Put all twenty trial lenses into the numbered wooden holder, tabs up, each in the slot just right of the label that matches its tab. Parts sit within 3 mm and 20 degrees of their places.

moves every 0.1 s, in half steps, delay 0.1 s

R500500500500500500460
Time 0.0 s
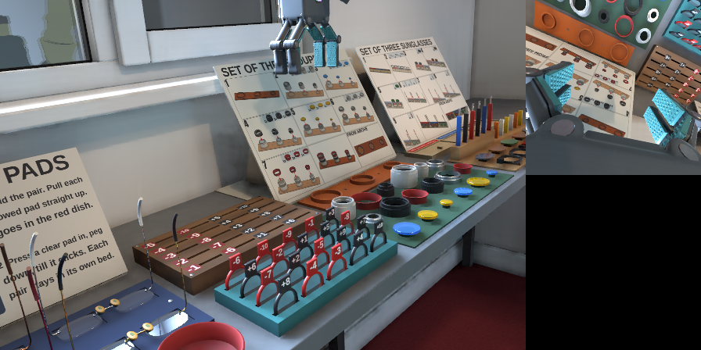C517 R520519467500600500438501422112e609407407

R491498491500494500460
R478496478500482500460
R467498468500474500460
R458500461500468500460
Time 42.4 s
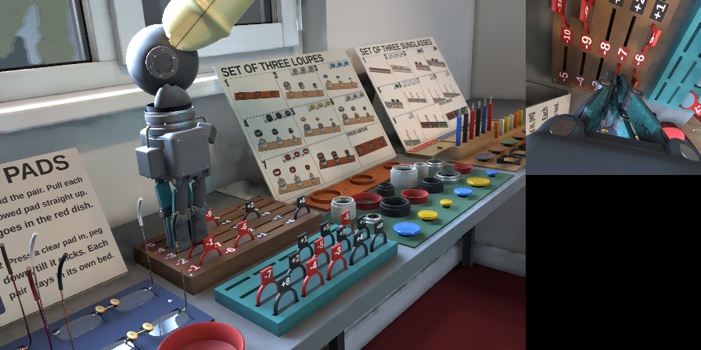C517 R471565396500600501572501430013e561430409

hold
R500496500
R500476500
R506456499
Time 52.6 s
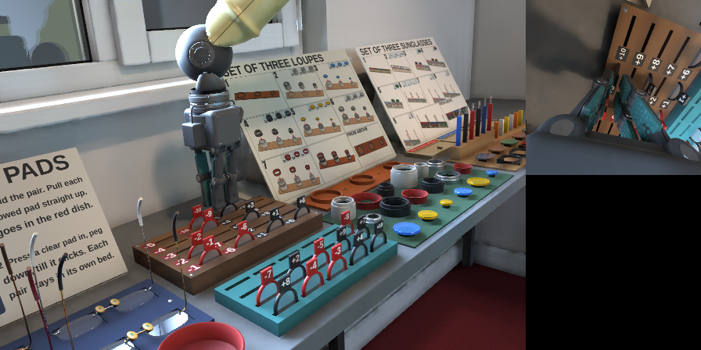C517 R478564433501600501572500430013e574434432

R526450483
R549456469
R567468459
R575480453
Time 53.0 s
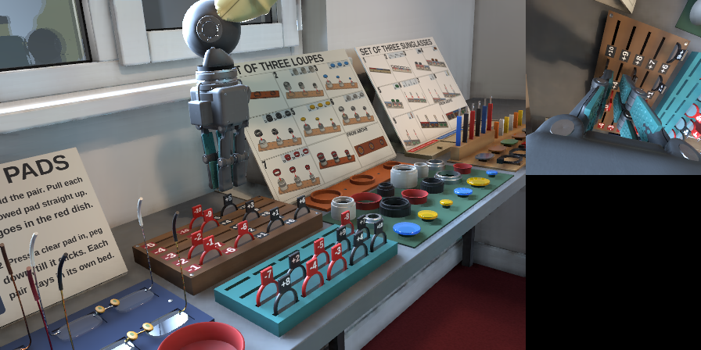C517 R486554428500600501572500430013e585425428

R581490452
R583496452
R582502450e552470481
R580508450e546474483
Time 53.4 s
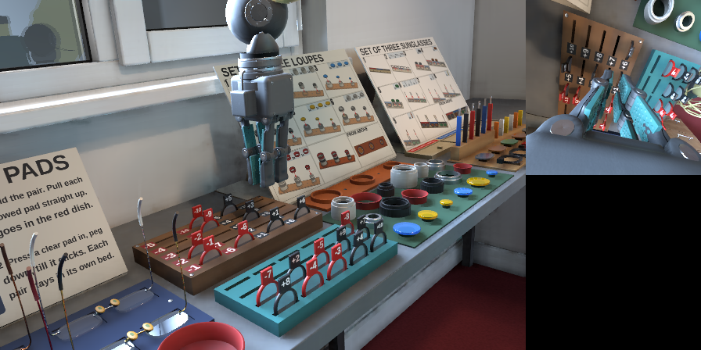C517 R502552419500600501572501430013e595419423

R581516452e540476478
R577522456e532480477
R558522466e518488484
R534524477e503494492
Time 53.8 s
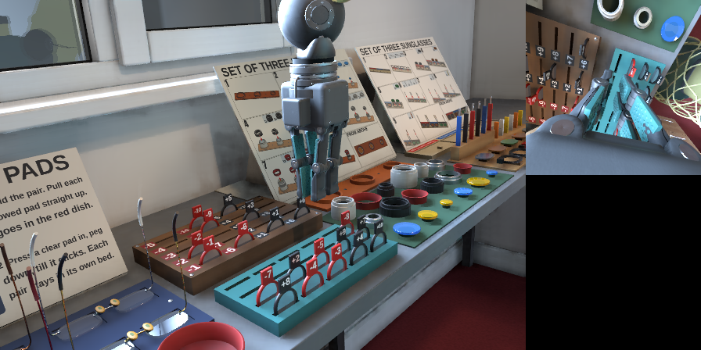C517 R520556409500600501572501430013e604413418

R515538489
R504550498
R500536500
hold
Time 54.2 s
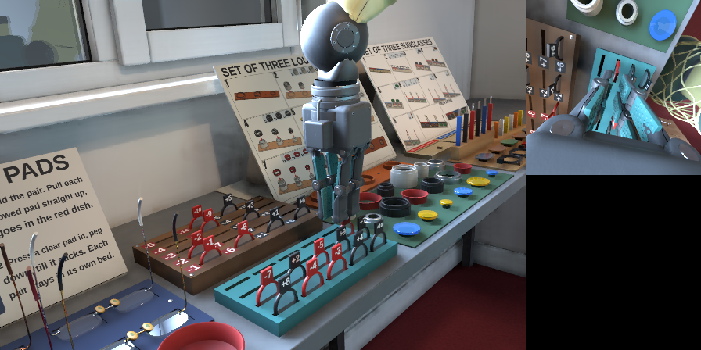C517 R524564406501600501572500430013e600414417

hold
hold
hold
R500500502500500500487
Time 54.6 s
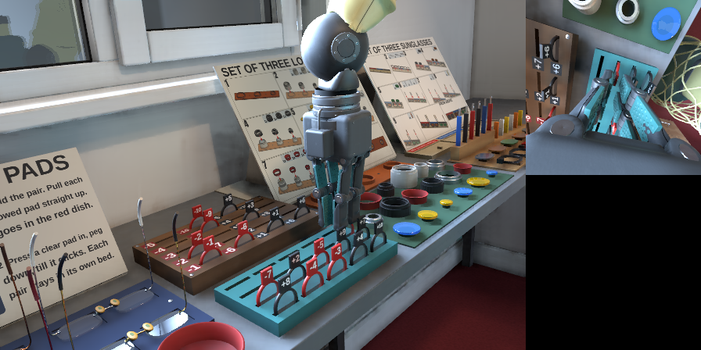C517 R525565406501600501572500430013e599414417

hold
hold
hold
hold
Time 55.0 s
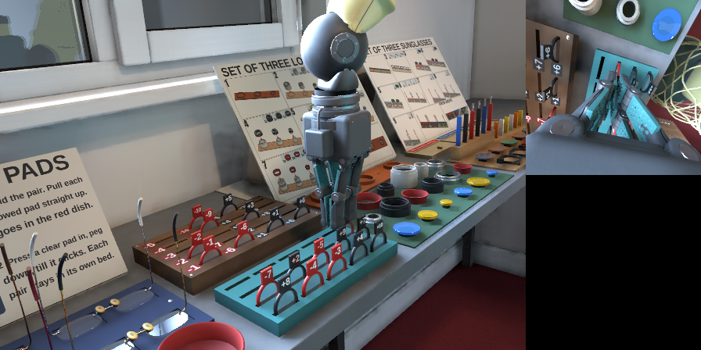C517 R525565406501600501572500430003e599414417

R500494500
R500484500
R500470498
R494460499
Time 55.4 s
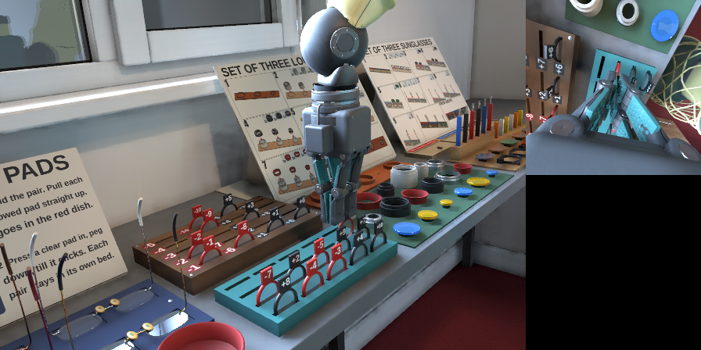C517 R525562406500600501572500430003e602413417

R470450503
R441448506
R419456510
R406468511
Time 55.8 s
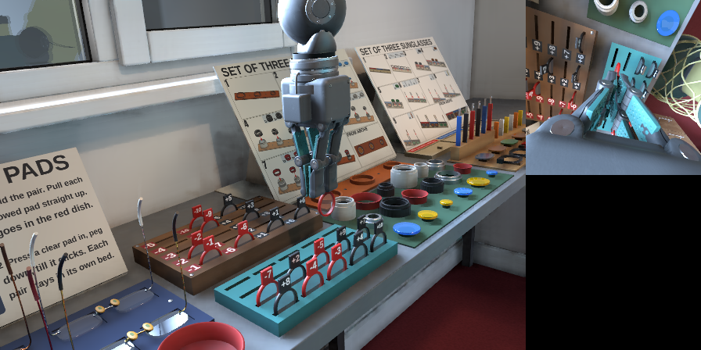C517 R513551407501600501572500430003e601414418

R400484512
R398496512
R400508512
R404518512
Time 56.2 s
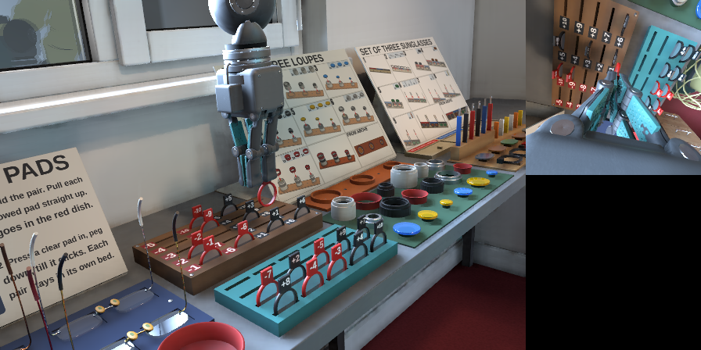C517 R493549410501600501572499430003e590418418

R419530510
R437536508
R467534505
R492528501e483514506
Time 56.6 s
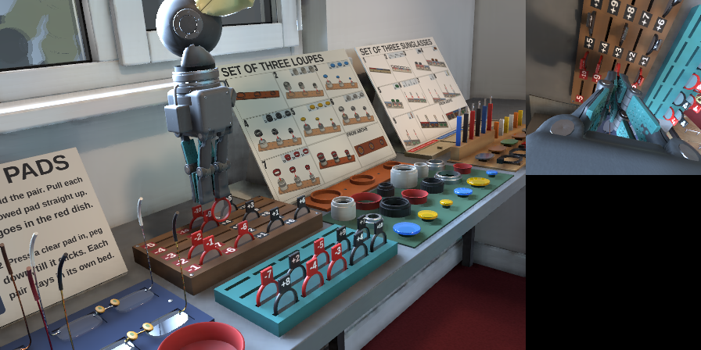C517 R477556412501600501572499430003e572427419

R502524498e491508505
R500520500e492506501
R500512500e494504499
Re498502500
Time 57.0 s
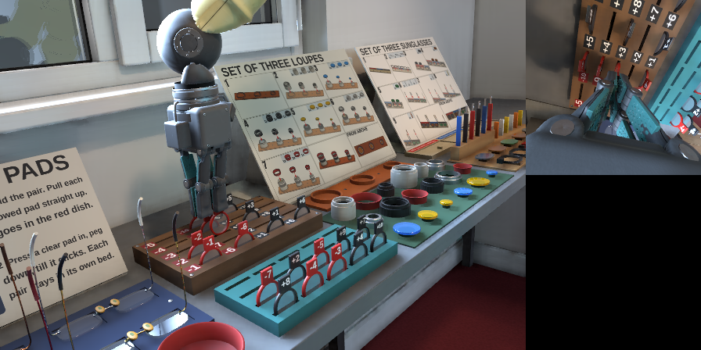C517 R477560412501600501572500430003e571429420

hold
hold
R500514500
R500526500
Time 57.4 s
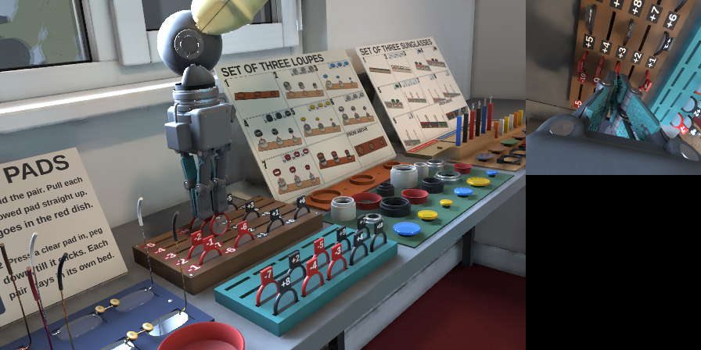C517 R477562412501600501572500430003e570429420

R500522500
R500510500500500500514
R500502500500500500507
R500500500
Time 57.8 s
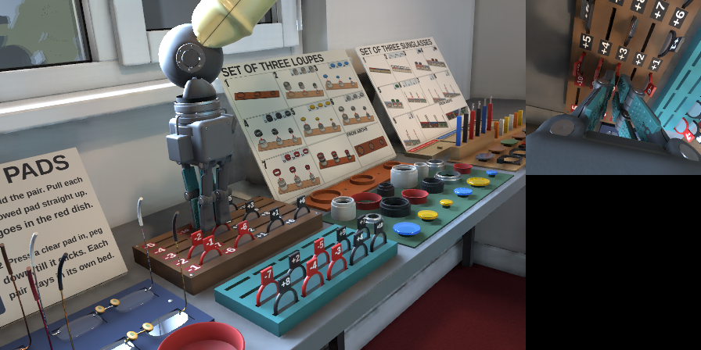C517 R477565412501600501572500430020e568431420

hold
R500494500
R500476500
R503456494
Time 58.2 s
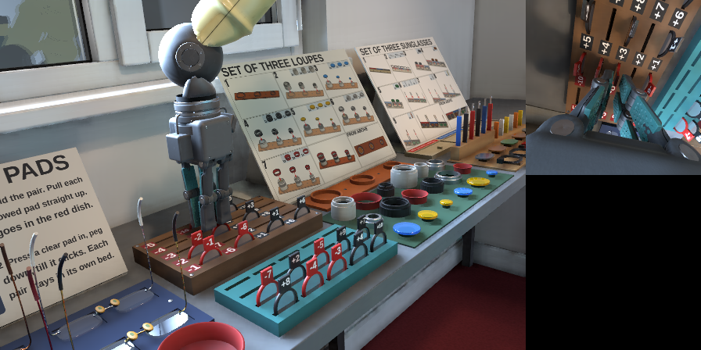C517 R477564412501600501572500430013e568431420

R513448469
R522454440
R530466421
R535478409
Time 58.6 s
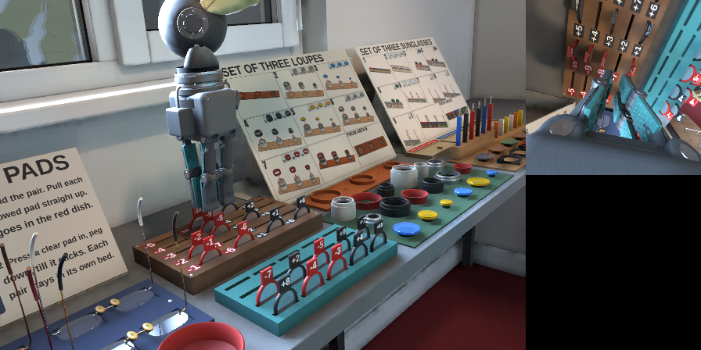C517 R480554403500600501572500430013e574425416

R538488405
R538498405
R538508405e505480452
R538516407e499484454
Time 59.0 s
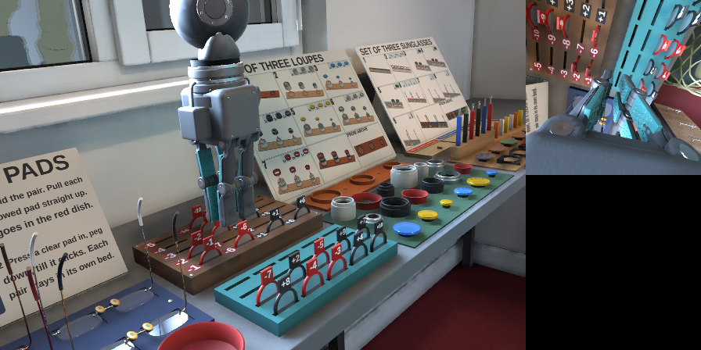C517 R489552383500600501572501430013e578417403

R532522425e492490459
R522530446e485498468
R511550471e470512481
R503564492e459522492
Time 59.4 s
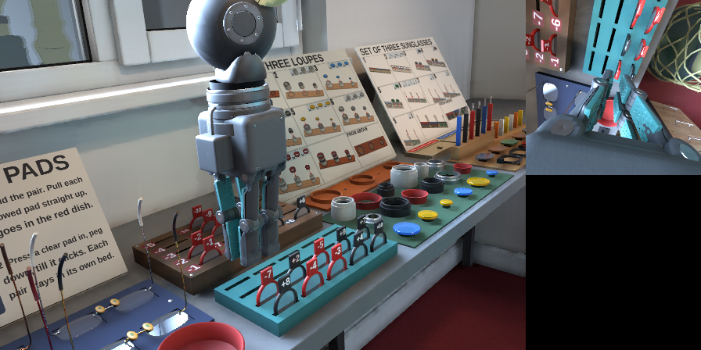C517 R495558368501600502572501430013e576415393

R500544500e472516499
Re492504501
hold
hold
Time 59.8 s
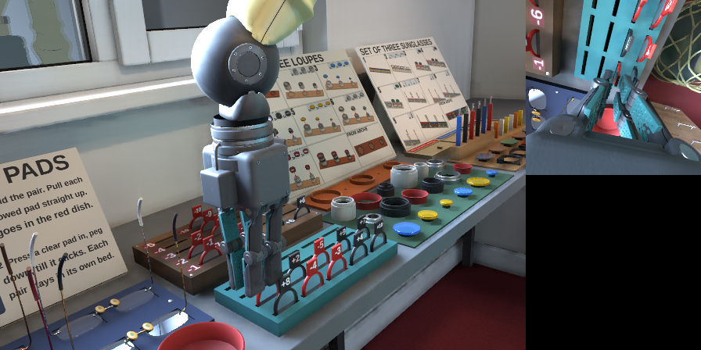C517 R496565368501600501572500430013e570418392

R500502500
hold
R500500500500500500487
R500500500
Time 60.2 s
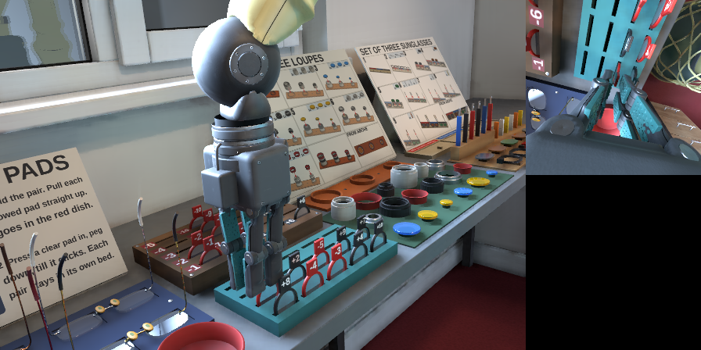C517 R496566368501600501572500430013e570418392

hold
hold
R500496500
R500490500
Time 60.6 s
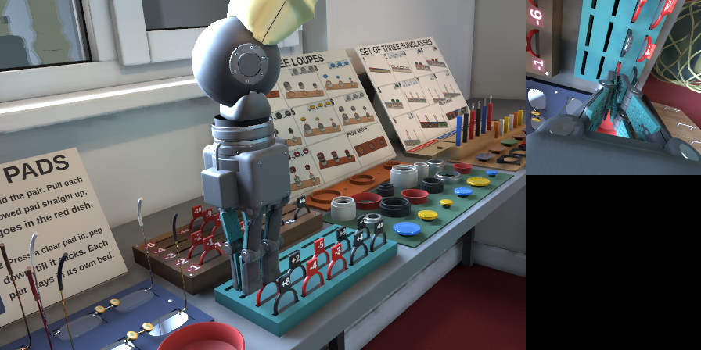C517 R496566368501600501572500430003e570418392

R500478500
R500466498
R494458517
R480458554
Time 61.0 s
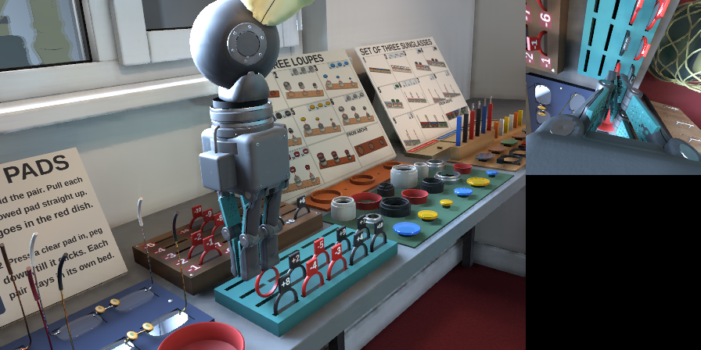C517 R495560368501600501572500430003e574416393

R471464584500502500500
R468470597
R466472597
R466478599e506520559
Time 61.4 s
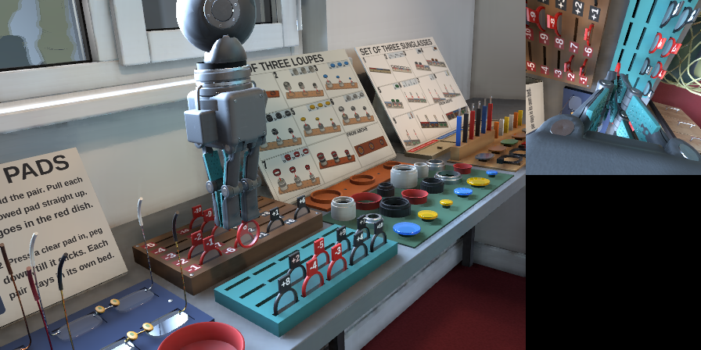C517 R488551389501600500571500430003e579418407

R466486595
R471494584
R480514554
R492548523
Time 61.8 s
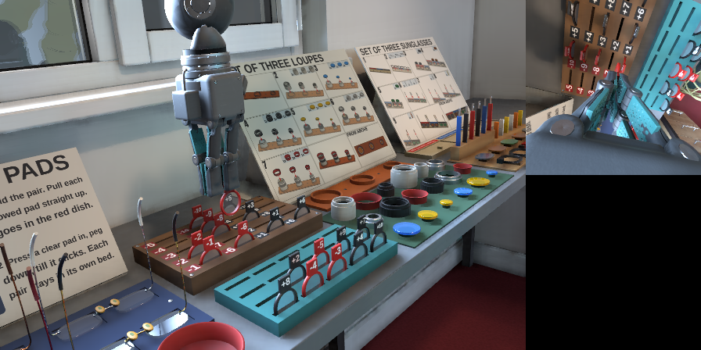C517 R482550406501600500571500430003e578423417

R498560504
R500546498
R502522498
R502508498
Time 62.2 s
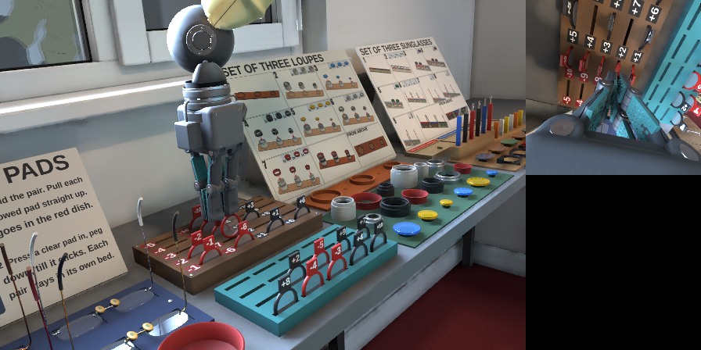C517 R482560407501600501571500430003e573426417

hold
hold
hold
R500514500
R500526500
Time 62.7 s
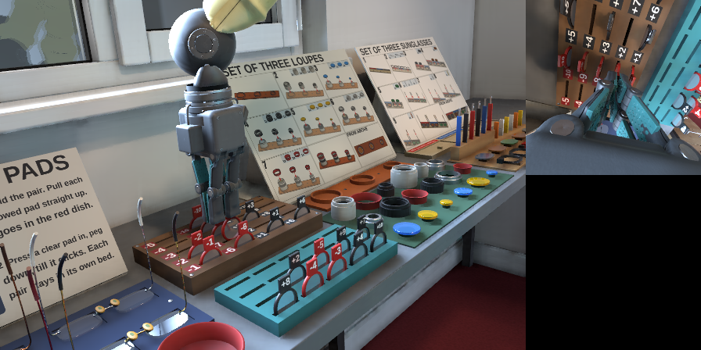C517 R482561407501600501571500430003e573426417

R498522500
R500508500500500500514
R500500498500500500507
hold
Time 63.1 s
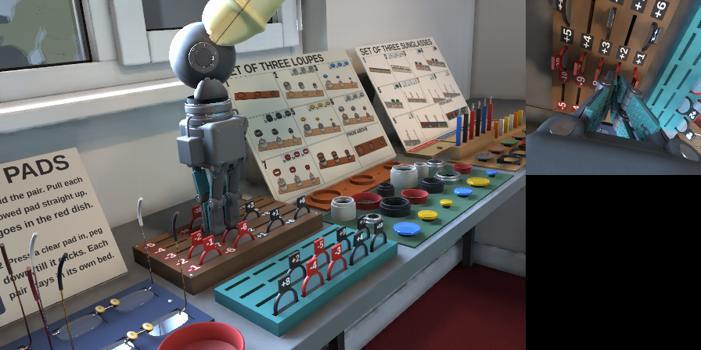C517 R482565407501600501571500430009e570428417

R500500500
R500496500
R500476500
R502456496
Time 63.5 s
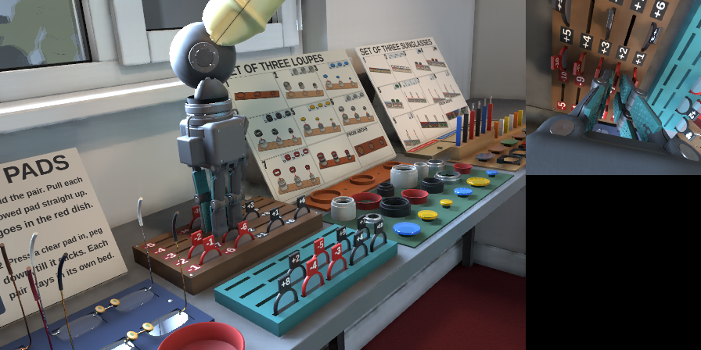C517 R482564407501600501571500430013e571427417

R516454478
R531464455
R540478440
R545488434
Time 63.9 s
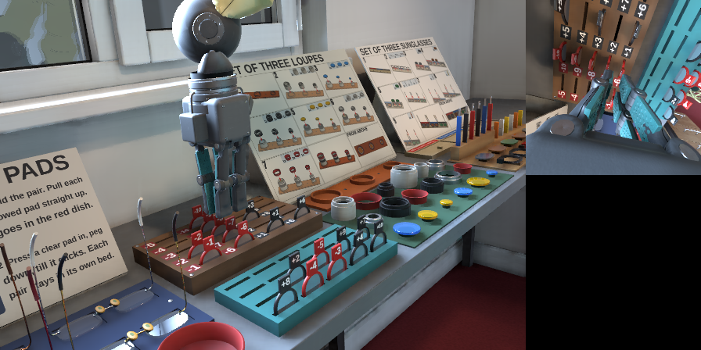C517 R486555400500600501571500430013e578420412

R547498432
R549504433500500500500
R547510432
R545514436
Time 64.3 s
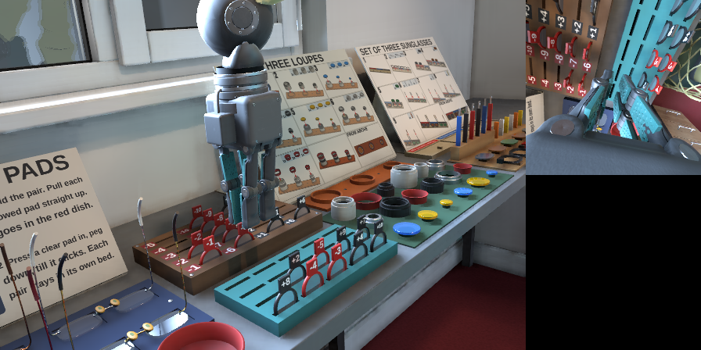C517 R497555386500600502571501430013e582414402

R535516451
R523518468
R510536485
R502550496
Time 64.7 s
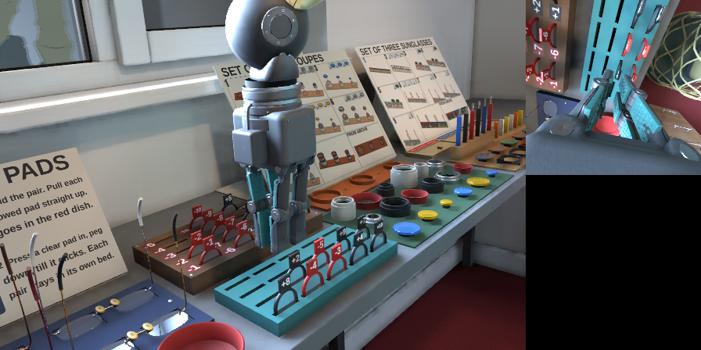C517 R504559376500600502571501430013e581414397

R498536500
R500510500
hold
hold
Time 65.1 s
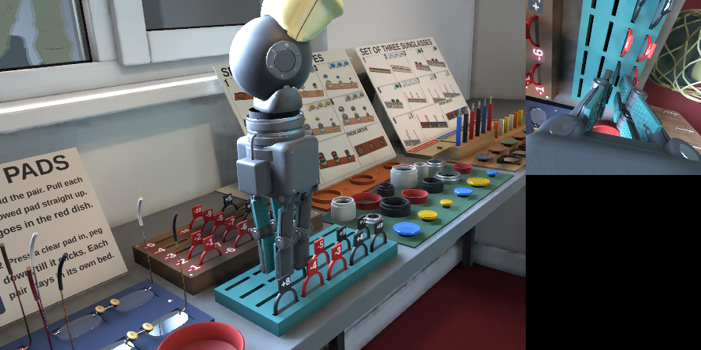C517 R504565376500600501571501430013e577415396

R500500500500500500487
R500500500
hold
hold
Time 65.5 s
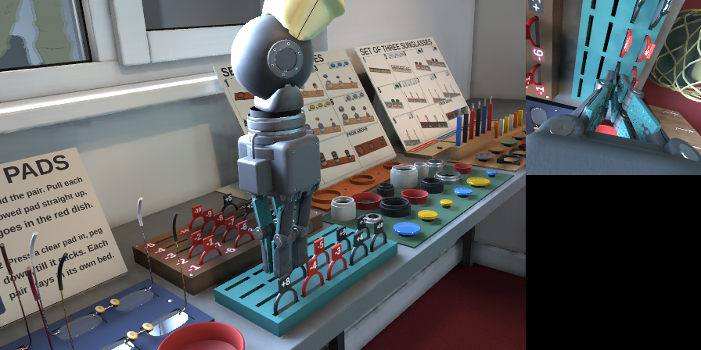C517 R504565376500600501571501430003e577415396

hold
R500492500e505500511
R500484500e513498511
R500472500e521492508
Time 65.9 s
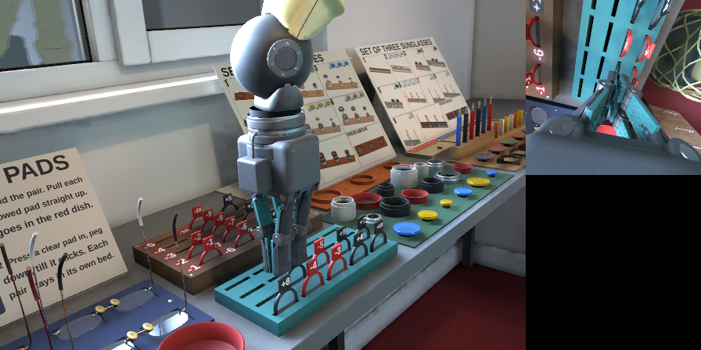C517 R504565376500600501571501430003e578415397

R499462506e527490511
R490462539e527496529
R480468574e525506549
R476472594
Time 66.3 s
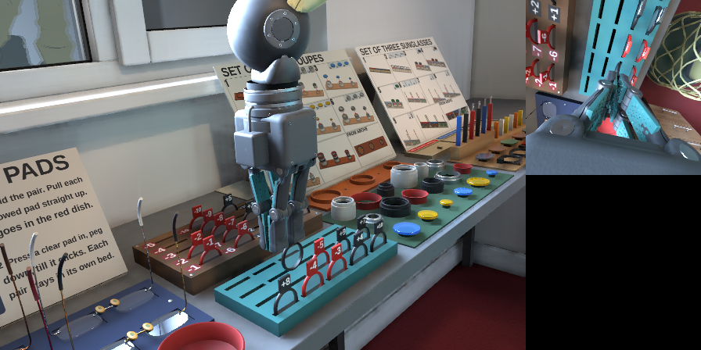C517 R503557380500600502571501430003e583414401

R476470598
R476472598
R474476600
R476486596
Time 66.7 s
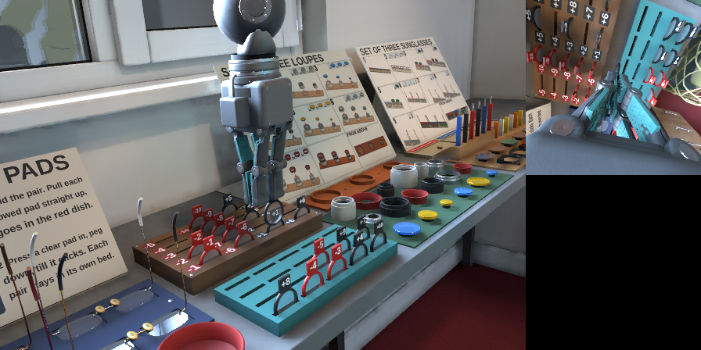C517 R498551401500600501571500430003e589417415

R479502584
R487532551
R496558516
R498554498
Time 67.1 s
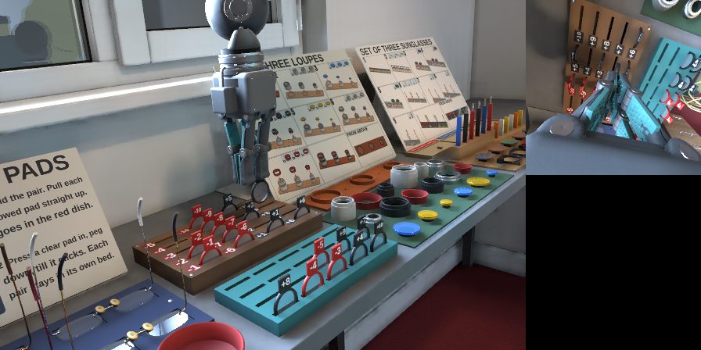C517 R493554418501600500571500430003e586423424

R500534498
R502516500
hold
hold
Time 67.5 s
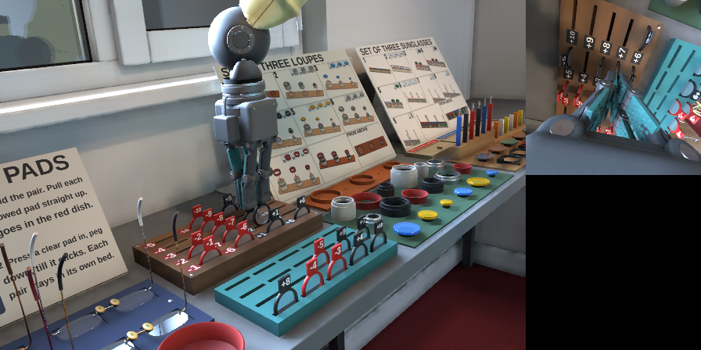C517 R493561418500600501571500430003e583424424

hold
hold
R498514498
R498526498
R500522500
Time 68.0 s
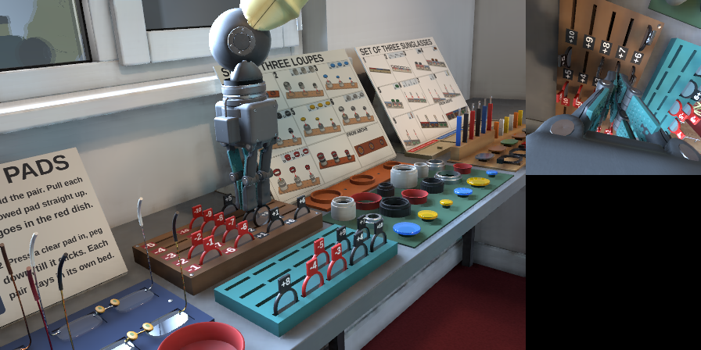C517 R493562418500600501571501430003e582424424

R502508500500500500514
R500500500500500500507
hold
hold
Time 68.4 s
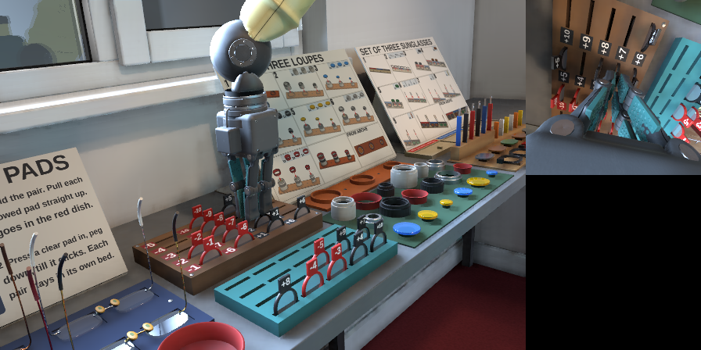C517 R493564418500600501571500430013e580425424

R500496498
R500476498
R502458496
R515454475
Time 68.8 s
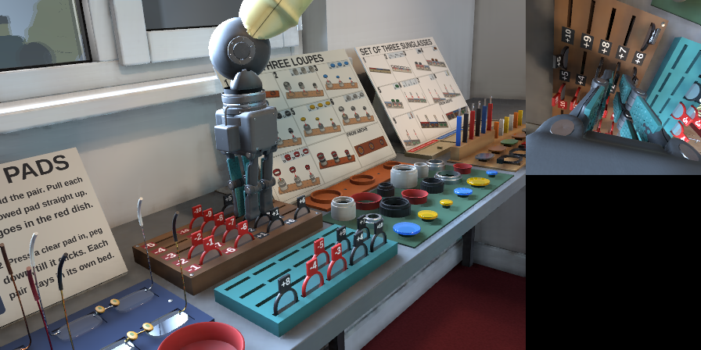C517 R493562418501600501571500430013e582425424

R527464453
R535476435
R540488428
R542498426e517478468
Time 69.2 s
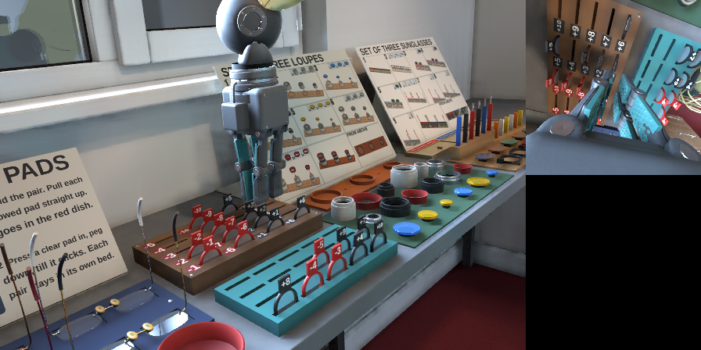C517 R499554407500600501571501430013e589417415

R542504426e513480469
R542510426e508482463
R539516430e502484462
R530516445e497490472
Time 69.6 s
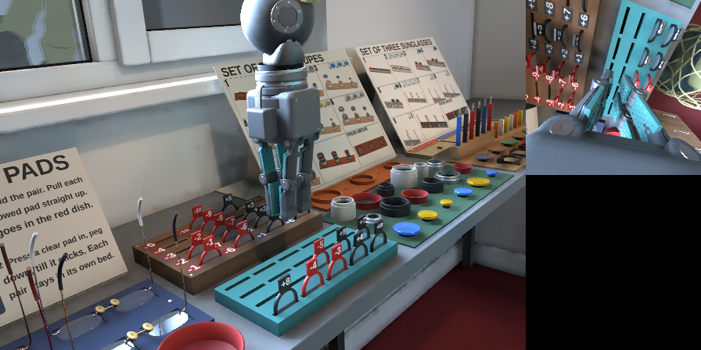C517 R509556391500600502571501430013e591412406

R520518466e492496483
R508534485498498500500e475506491
R502550496e460514496
R500536500e472512499
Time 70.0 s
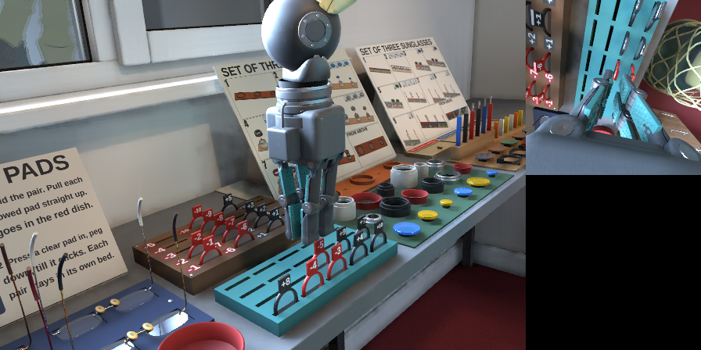C517 R513562385500600501572501430013e586413403

R500512500e492506501
hold
hold
hold
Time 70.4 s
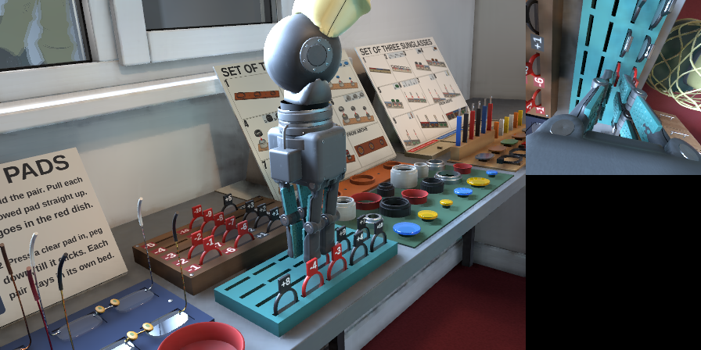C517 R513565385500600501572500430013e585414403

hold
R500498500500500500487
hold
hold
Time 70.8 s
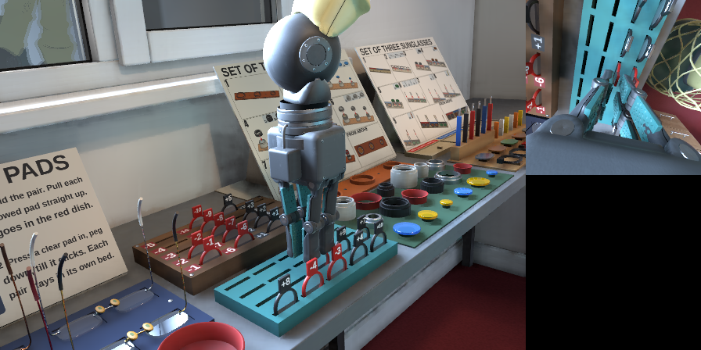C517 R512565385501600501572500430003e585414403

hold
hold
hold
R500496500
R500490500
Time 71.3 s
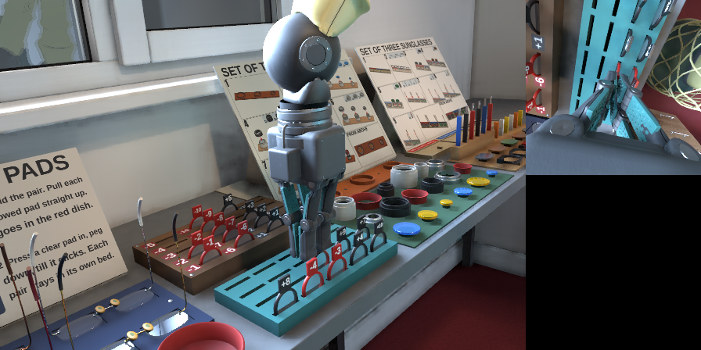C517 R512565385501600501572500430003e585414403

R500478498
R500466498
R483458506
R454452521
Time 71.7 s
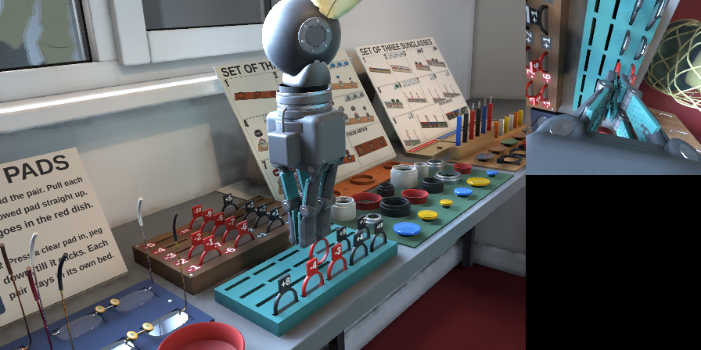C517 R511558385500600501572501430003e590412404

R426456535
R411470541
R403482544
R401490544
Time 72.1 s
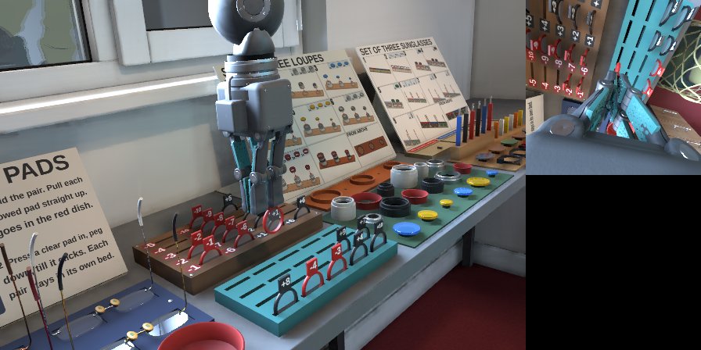C517 R492551393501600501572500430003e583417410

R401494544
R403500544
R403508544
R403516544
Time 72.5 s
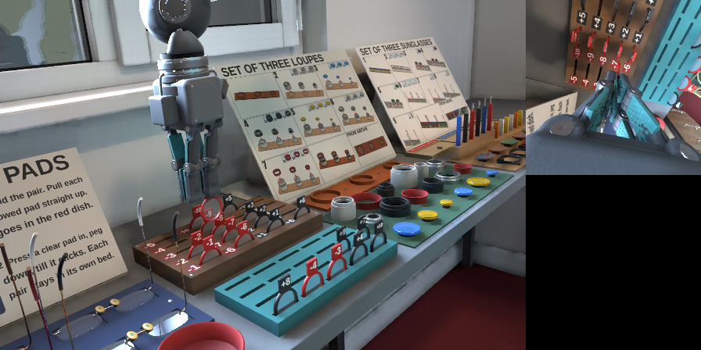C517 R470550403501600500572499430003e569427414

R414522539
R435526529e450544513
R460528518e467532511
R483528508
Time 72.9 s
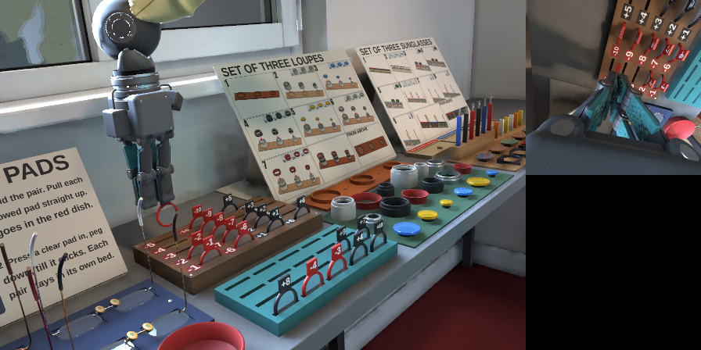C517 R456556410501600500572499431003e558437417

R498524502
R502522498
R502516498
R500508500
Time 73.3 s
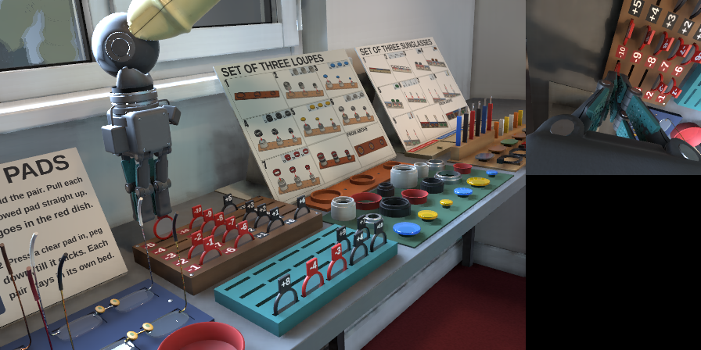C517 R455561410500600501572500431003e556438417

hold
hold
R500514498
R500526500
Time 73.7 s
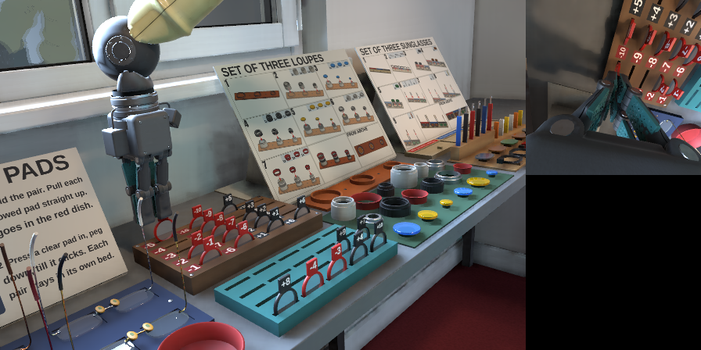C517 R455562410500600501572500431003e555439418

R500522500
R500508500500500500514
R500502498500500500507
R500502498
